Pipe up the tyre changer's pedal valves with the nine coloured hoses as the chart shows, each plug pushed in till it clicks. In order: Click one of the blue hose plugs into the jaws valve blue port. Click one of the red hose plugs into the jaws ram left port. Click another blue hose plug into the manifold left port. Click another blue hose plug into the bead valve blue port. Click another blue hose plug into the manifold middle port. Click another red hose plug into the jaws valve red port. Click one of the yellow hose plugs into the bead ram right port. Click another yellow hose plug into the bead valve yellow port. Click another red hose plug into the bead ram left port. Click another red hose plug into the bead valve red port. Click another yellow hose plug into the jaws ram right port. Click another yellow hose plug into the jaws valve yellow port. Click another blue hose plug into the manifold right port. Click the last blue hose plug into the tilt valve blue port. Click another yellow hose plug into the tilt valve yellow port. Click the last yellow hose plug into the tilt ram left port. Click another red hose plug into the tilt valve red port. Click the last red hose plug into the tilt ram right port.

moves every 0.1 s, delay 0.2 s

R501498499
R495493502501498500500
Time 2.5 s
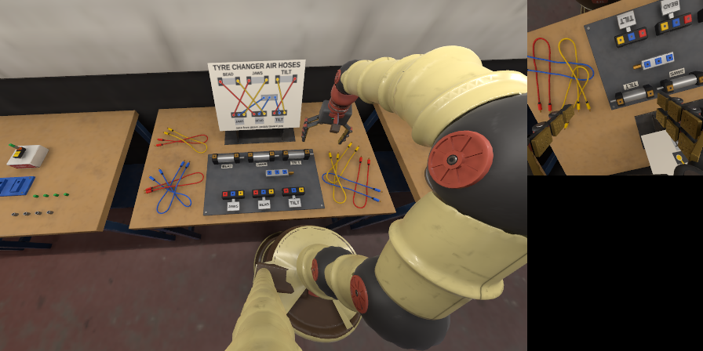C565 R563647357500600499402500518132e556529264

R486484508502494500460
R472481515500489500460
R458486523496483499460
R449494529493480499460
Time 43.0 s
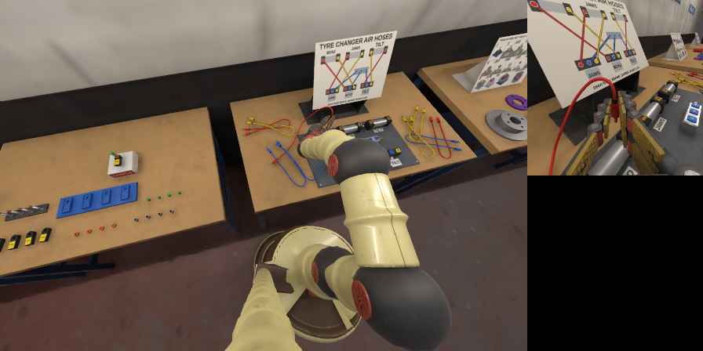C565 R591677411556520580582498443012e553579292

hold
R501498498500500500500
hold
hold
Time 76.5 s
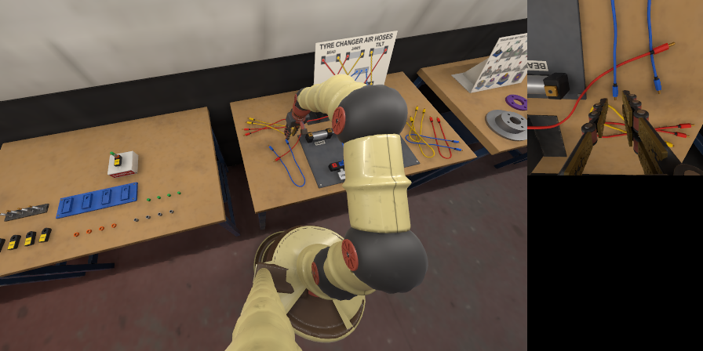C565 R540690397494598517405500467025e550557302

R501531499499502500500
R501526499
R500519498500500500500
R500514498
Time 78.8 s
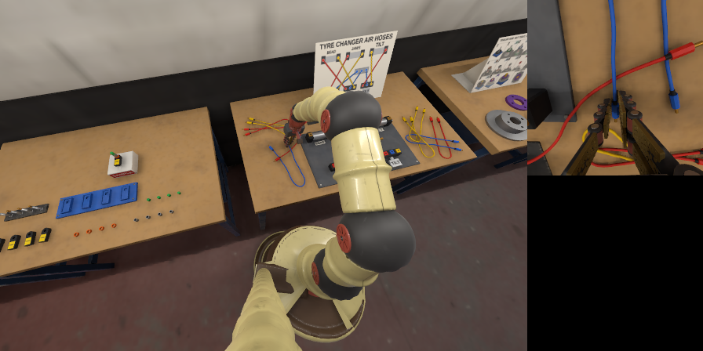C565 R540709397495599515405500470012e549568311

R501478498
R501470498
R501466498
R501465497
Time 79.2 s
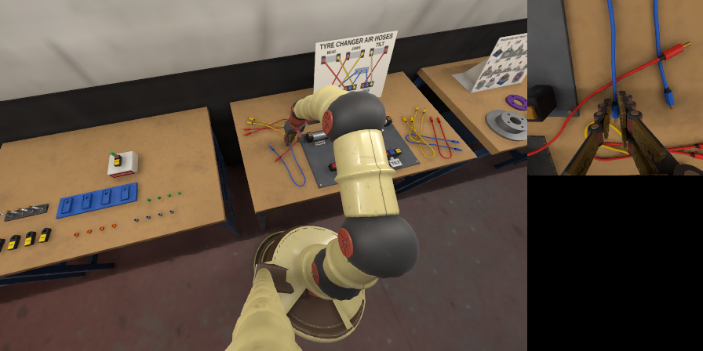C565 R540704397495599515405500470012e550566308

R501469497
R501481497
R501491499
hold
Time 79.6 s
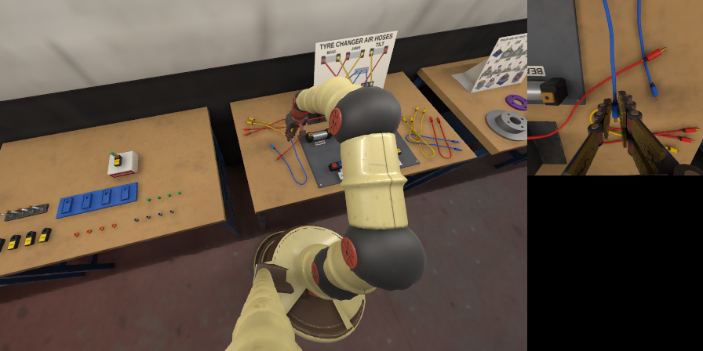C565 R541691397495599515405500470012e550559303

hold
hold
hold
hold
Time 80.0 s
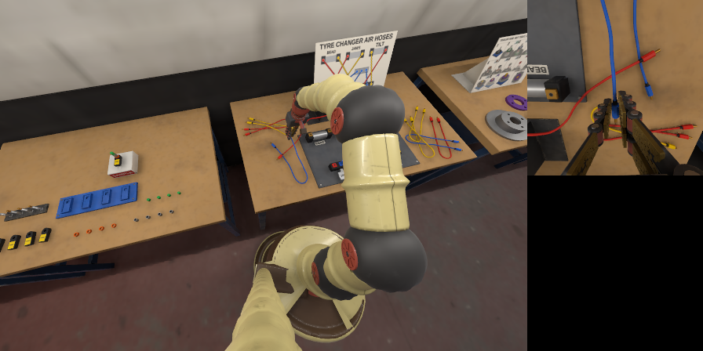C565 R541690397495599514405500470012e550558302

hold
R502482495501498500500
R503464490500495500500
R505446482500488500500
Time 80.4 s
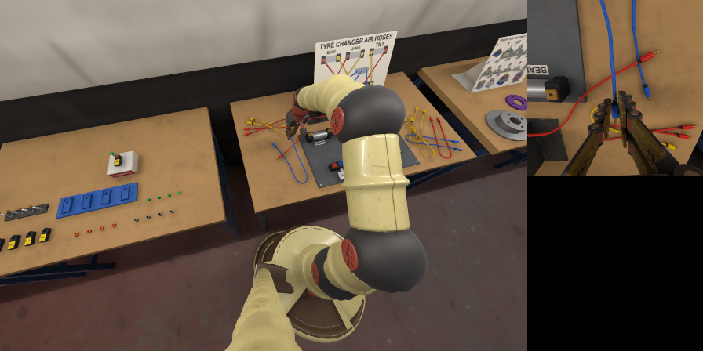C565 R541690397495599515405500470012e550558302

R507441473498481500500e506476469
R510438467498475499500e507475464
R511437463497471498500e506477463
R511438462495469497500
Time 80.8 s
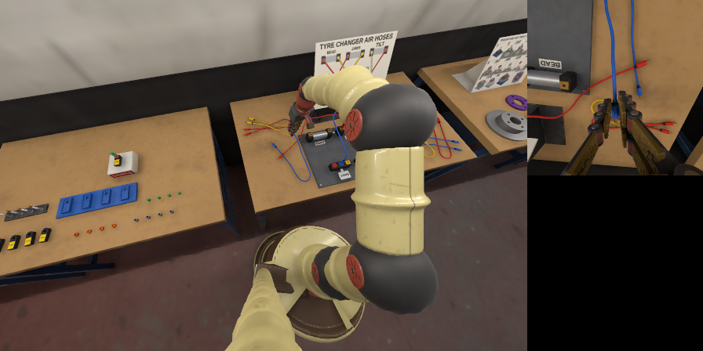C565 R542672390493599515410501455012e552549290

R511439461494468496500
R514440461494466494500
R519443460494465491500
R534460461494464489500
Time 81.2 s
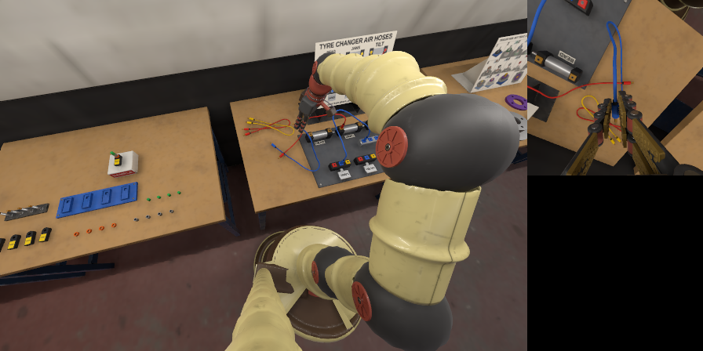C565 R545651378492599509432501427012e553539274

R549481465495463487500
R561505471496464485500
R566518478498466483500
R567525480500467482500
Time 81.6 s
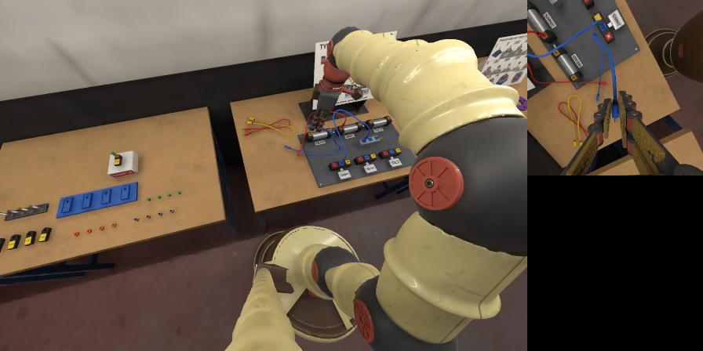C565 R558632362504600501481501402012e555533261

R566524480503467482500
R566524479506468481500
R567524480508468480500
R566524482511469481500
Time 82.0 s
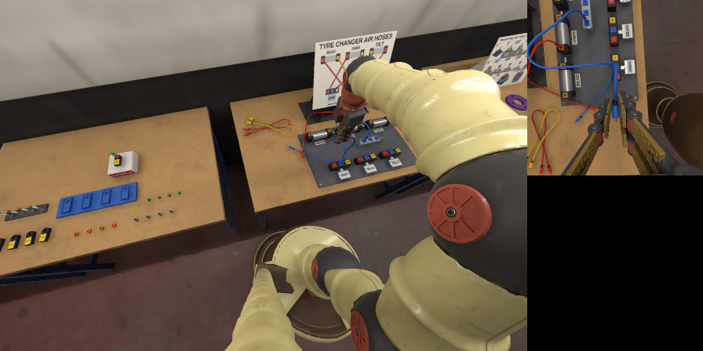C565 R583641354524597507527501404012e556533252

R565525485512470482500
R561525490514471483500
R558525496516472483500
R555523501518473485500
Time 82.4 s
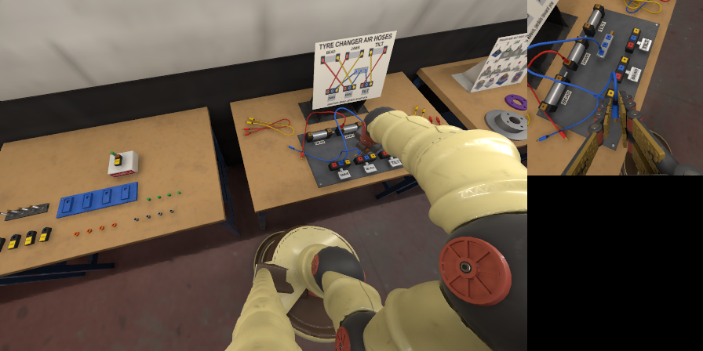C565 R610651349538586534565502424012e555535242

R553523504519473487500
R552523505521474489500
R551523506522475491500
R549523506523477493500
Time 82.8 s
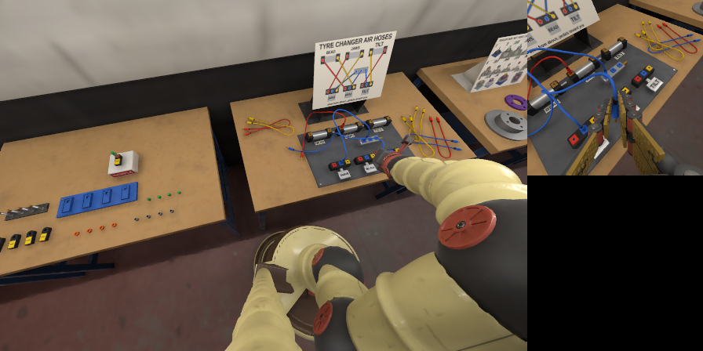C565 R632661350533567566589501455012e562540248

R547524507522479495500
R540528507520482497500
R531531509516485499500
R520531510511490499500
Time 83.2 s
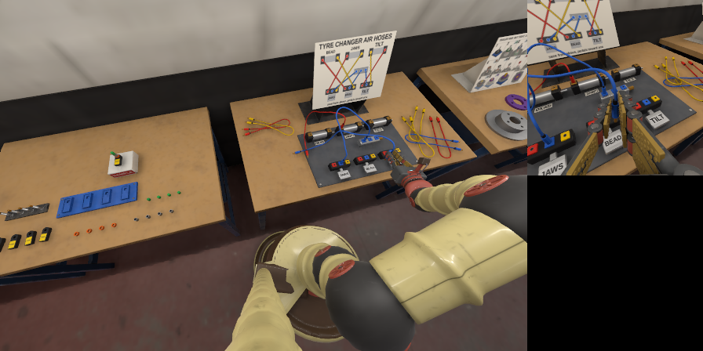C565 R651671353512541590599500487012e590557260

R511528511507495499500
R504519509
R500509504501500500500
R499501500
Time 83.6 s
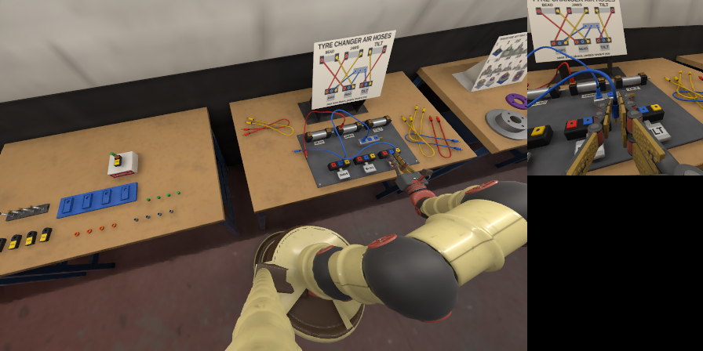C565 R659683357497525597600500503012e611577266

Re490513496
hold
Re492511496
hold
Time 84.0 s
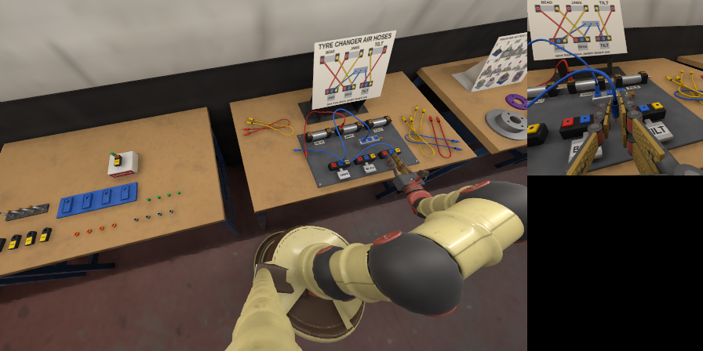C565 R660686359497525597600500503012e613580267

Re496507499
hold
hold
R498498499
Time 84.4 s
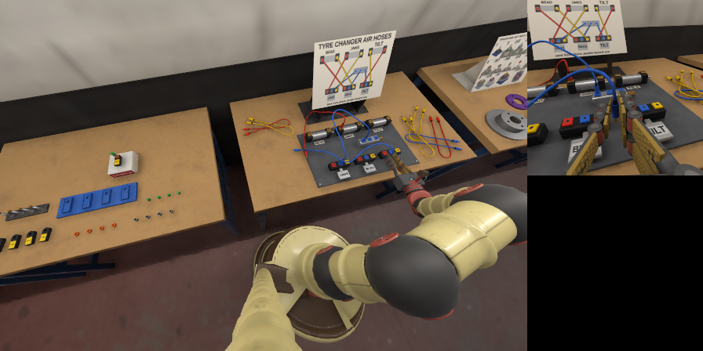C565 R661686359497525597600500503012e611581266

R497497499
hold
Re497506498
hold
hold
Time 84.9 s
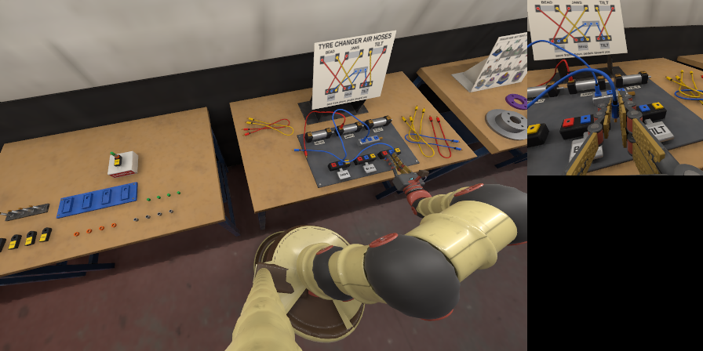C565 R660686359497525597600500503012e611581266

hold
hold
R495498499
R479499501
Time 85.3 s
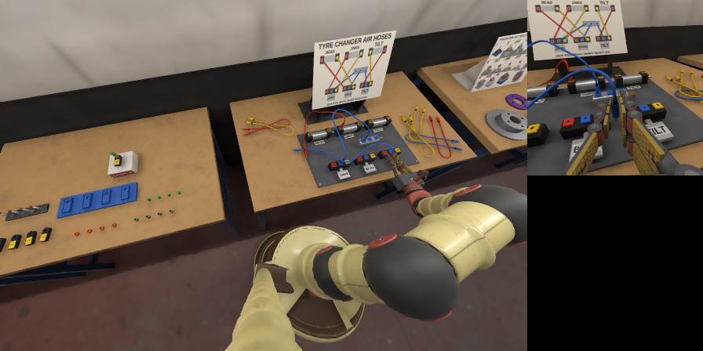C565 R660686359497525597600500503012e610581266

R462501503
R456504504
R461505505
R475506508
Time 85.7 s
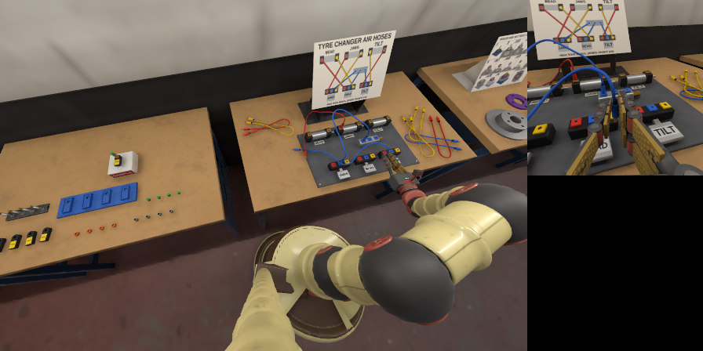C565 R653687359497525597600500503012e606580267

R487507512
R496506513
R498504512
R498500508
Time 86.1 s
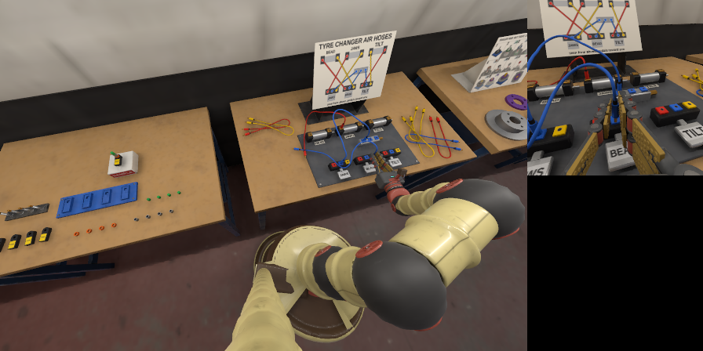C565 R643689363497525597600500503012e603580269

R498499503
hold
R499499499
hold
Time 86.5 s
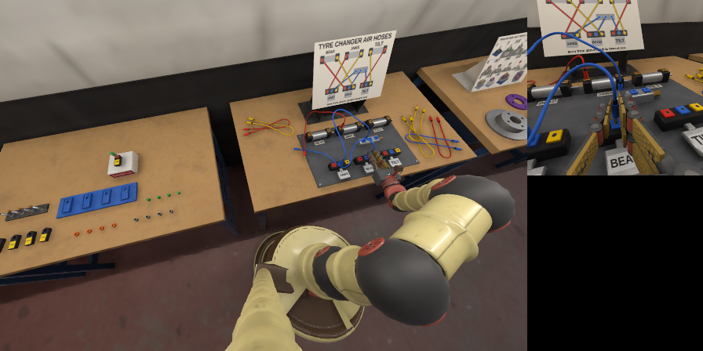C565 R642691366497525597600500503012e603582271

hold
hold
R499498499
R500499499
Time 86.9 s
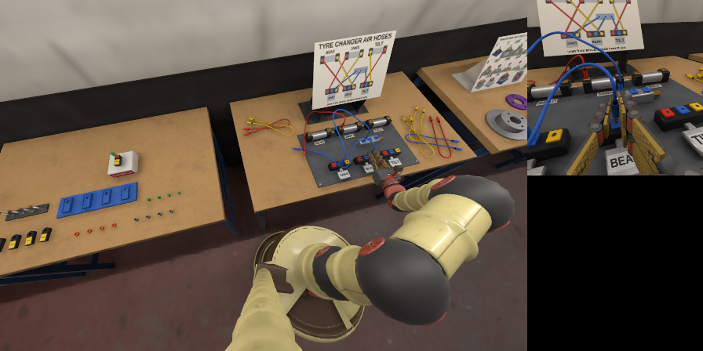C565 R642691367497525597600500503012e603582272

R500501499
R500502499
R499502499
R499501499
hold
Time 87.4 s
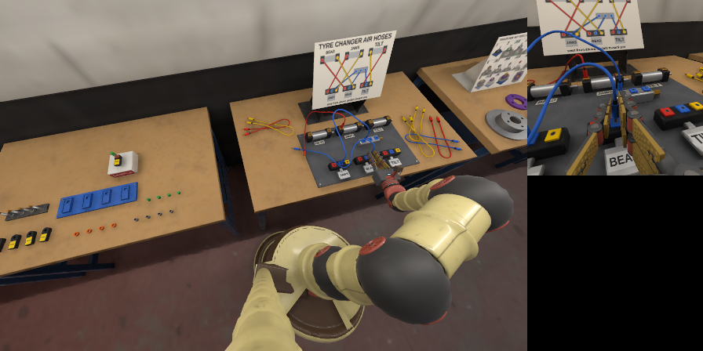C565 R642692367497525597600500503012e603583272

hold
R499499499500500500500
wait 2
R499501499
R498502499
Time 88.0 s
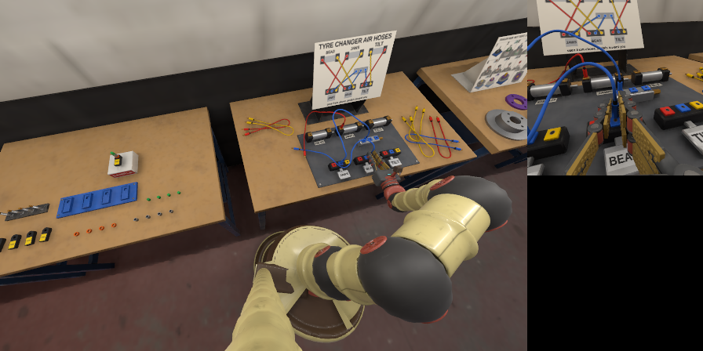C565 R642693367497524597600500504012e604583272

hold
hold
R499499499
hold
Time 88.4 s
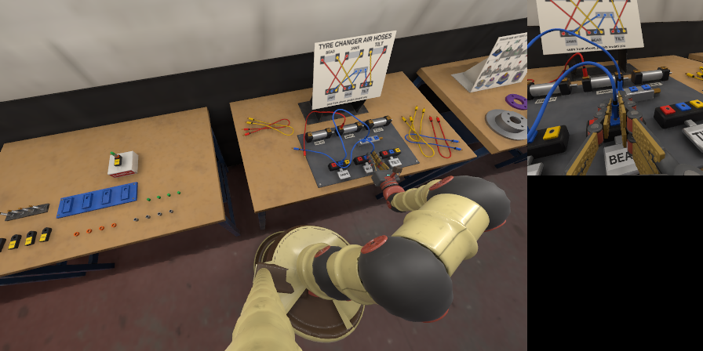C565 R642693367497524597600500503012e604584272

hold
R499502499
R499506499
R499509499
R499510499
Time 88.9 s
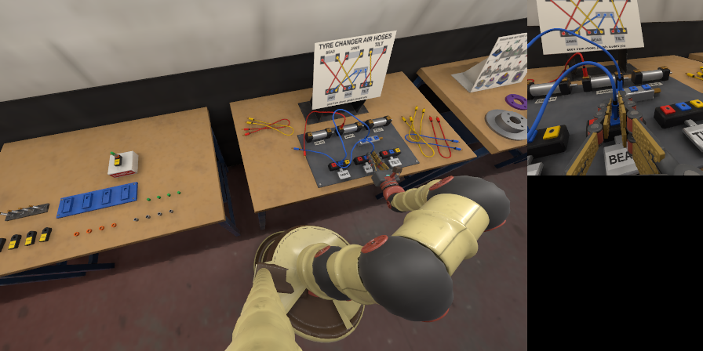C565 R643694367496524597600500504012e605584272

R499509500
hold
hold
R499503500
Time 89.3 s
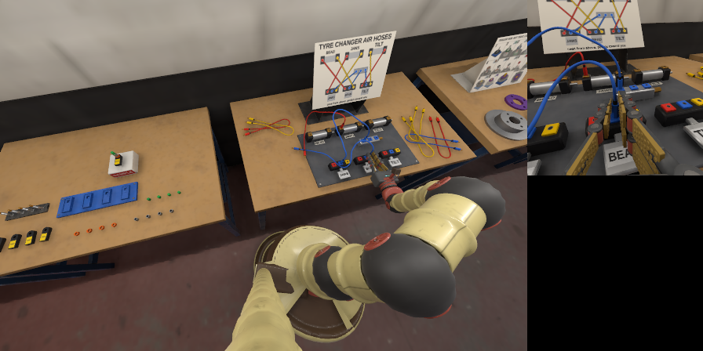C565 R643695367496523597600500504012e606587274

R499499499
R499498499
R499497499
hold
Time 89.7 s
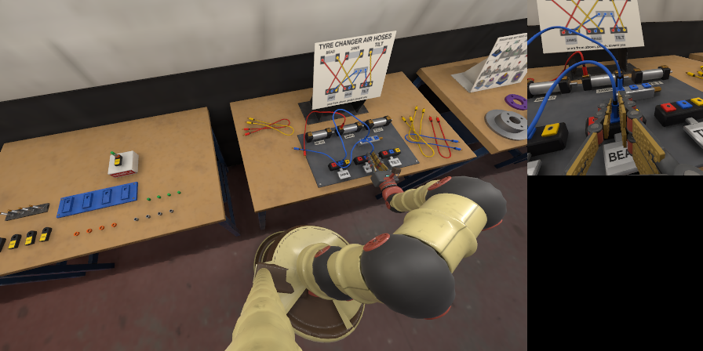C565 R643695367496524597600500504012e606586273

hold
hold
R499498499500500500514
R499498499500500500509
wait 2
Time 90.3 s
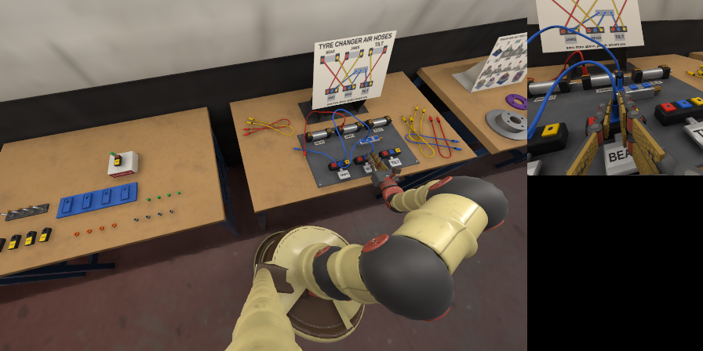C565 R642695366497524597600500504012e605585272

hold
hold
hold
hold
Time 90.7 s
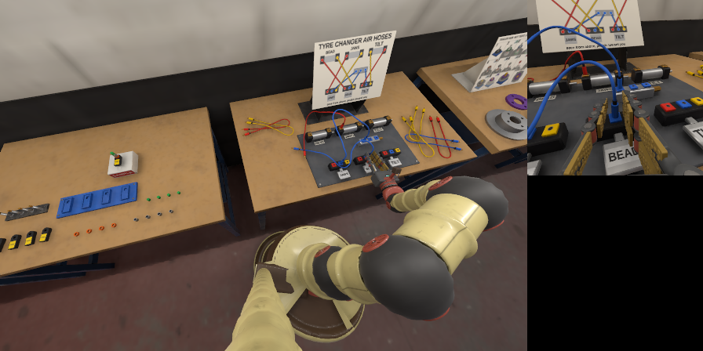C565 R642695366497524597600500504026e605585272

R499498498
R499497493
R499493486
R499481481501502500500
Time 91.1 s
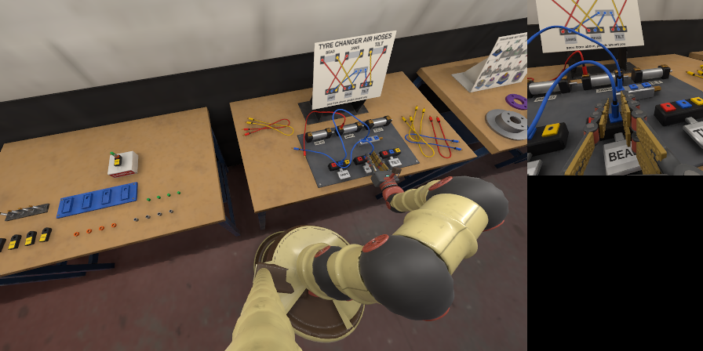C565 R642695366497524597600500504021e605585272

R498470481501503500500
R498475488
hold
R500498500
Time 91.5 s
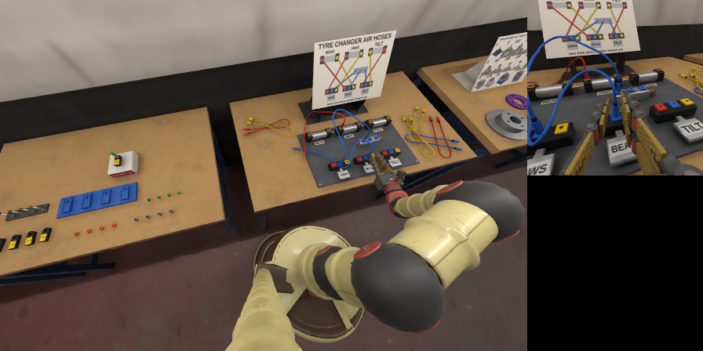C565 R642688359499524597600500501021e602580268

R500499500501500500500
R499498499
hold
R498494499500501500504
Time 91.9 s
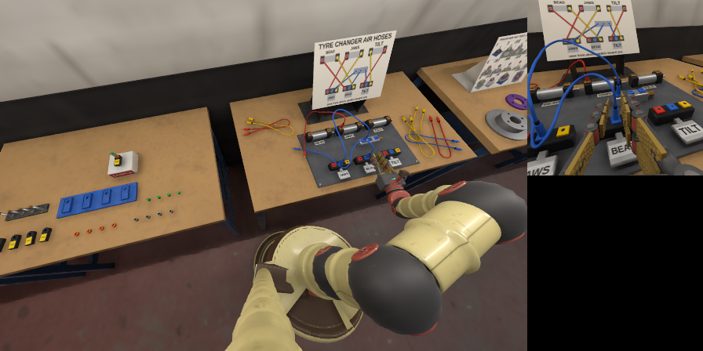C565 R642687359499523597600500501021e601578266

R497471499501504504500
R495442499502509510500
R492421503504514520500
R489418509506518530500
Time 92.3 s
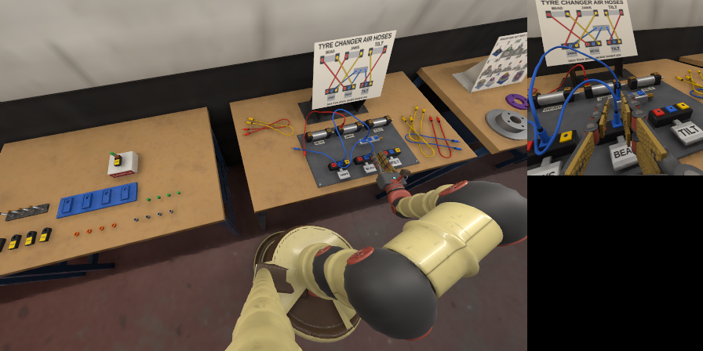C565 R642680359502522597600504497021e598575265

R490423516509520539500
R490429521512521543500
R489438522514520546500
R487444521515518546500
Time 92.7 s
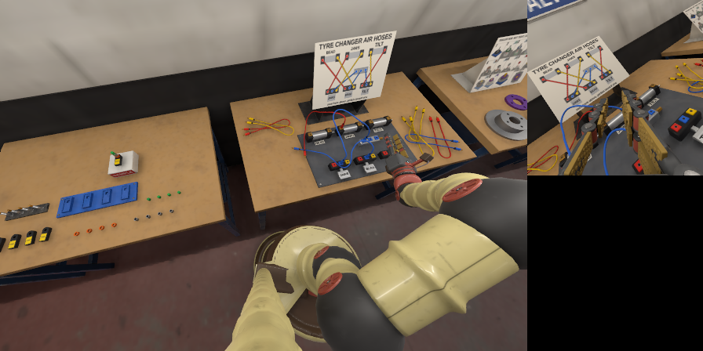C565 R639649364519518596585547475025e580555259

R486454519516517547500
R485462518516516548500
R483475515515515548500
R482483513514515548500
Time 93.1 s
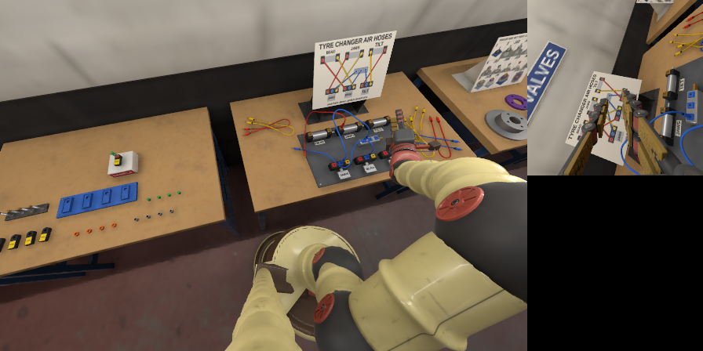C565 R634629372533516593530592474025e566544252

R480492510513515549500
R479495509514515549500
R478499508513514548500
R476500509511514548500
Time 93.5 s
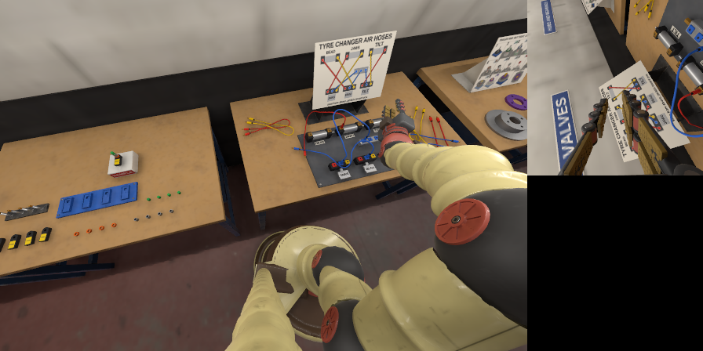C565 R627623378540523589461592493025e560539249

R468499513505512546500
R460499517499509542500
R465498515496505529500
R476498509495502517500
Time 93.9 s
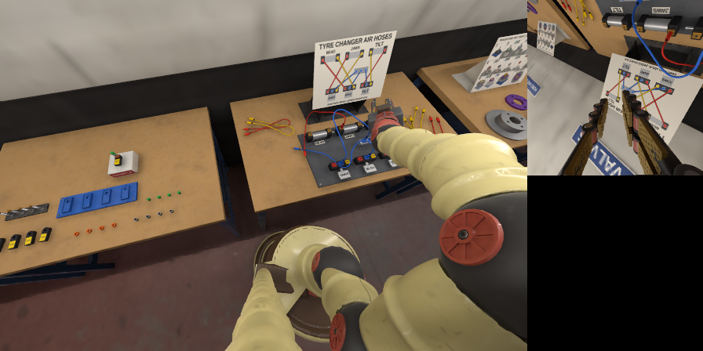C565 R615624383537539584414549515025e557536247

R484499505495501510500
R486499505496501508500
R486499505496501508500
R486499505496501508500
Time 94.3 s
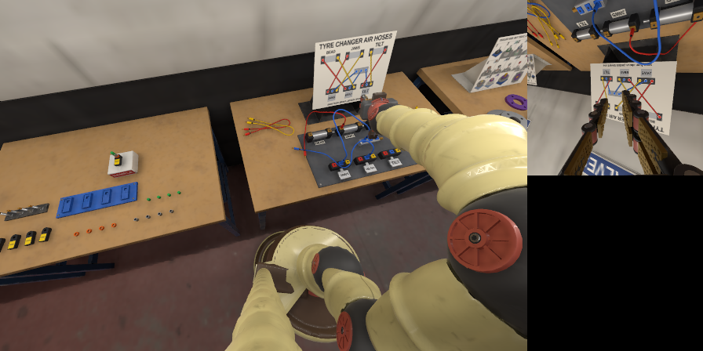C565 R606624387530552580405528517025e557533247

R486498506496501508500
R485498506496501507500
R485498505496501508500
R488498504497502508500
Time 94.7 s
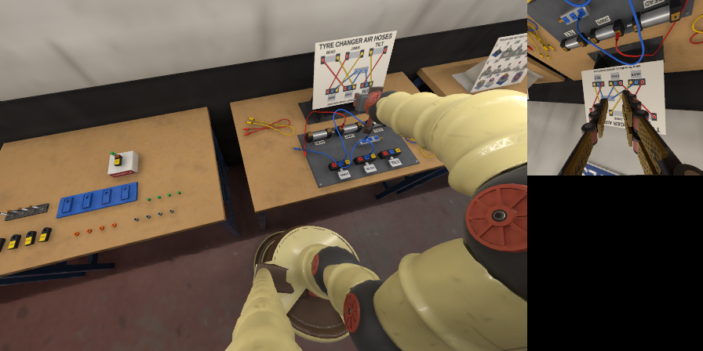C565 R600624389524560576403518517025e557528250

R492499502498503507500
R494499501499504506500
R495499500499505506500
R495499501499506506500
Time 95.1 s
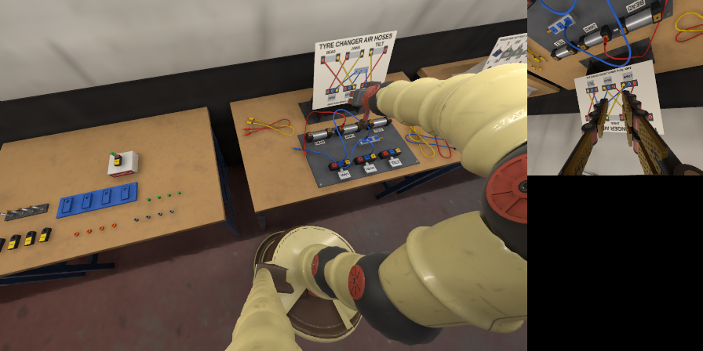C565 R596624391520565574402508519025e558523254

R495499501499506506500e501496508
R495499501499505506500e501498508
R495498501499505507500e501499507
R495499501499505507500e501501506
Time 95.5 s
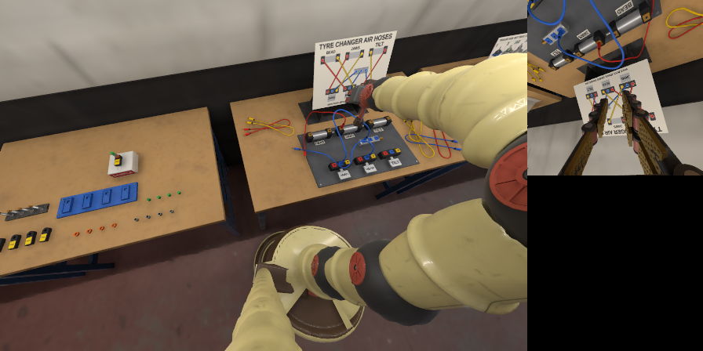C565 R594625391519567571403500526025e558523256

R495498501499505507500e501501506
R494499501499504507500e501501506
R492501501499509512500e501502507
R489503502499520523500e501502511
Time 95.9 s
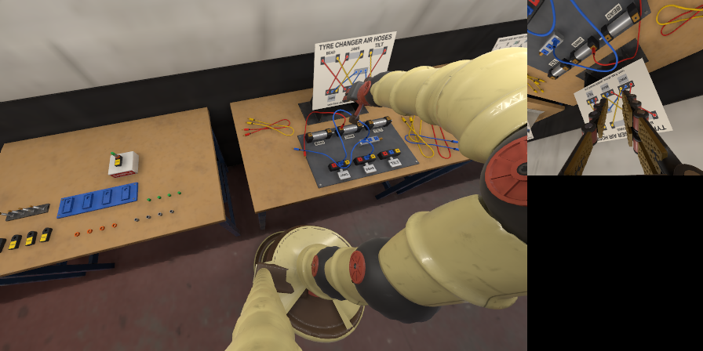C565 R592625392518570569406491533025e558522257

R485508502498530532500e502503515
R482514501496535535500e502503519
R481520498494537535500e502505522
R481525495492539533500e502506525
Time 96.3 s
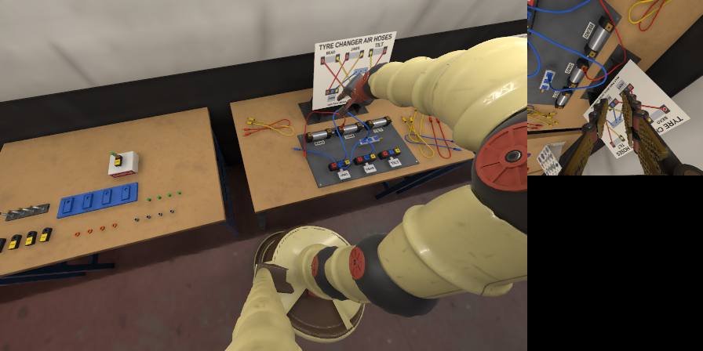C565 R587628393513577563428464559025e559523260

R482529493491540531500e503507527
R482534492489541528500e503509532
R483537491488542526500e503511535
R483540491486543523500e503514538
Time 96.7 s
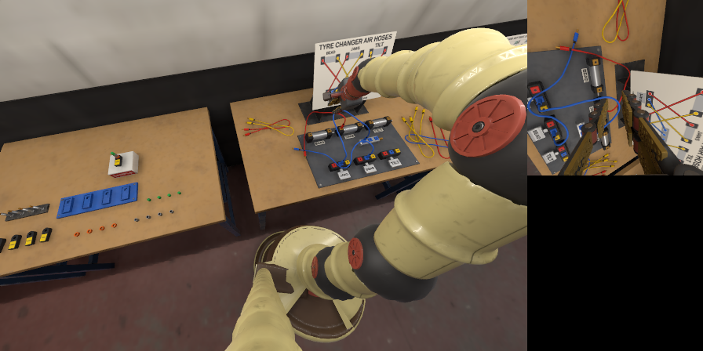C565 R579639392507588547489453588025e559525268

R483542490485544521500e503516542
R484543490484544517500
R485543489483545514500
R486544489482545512500
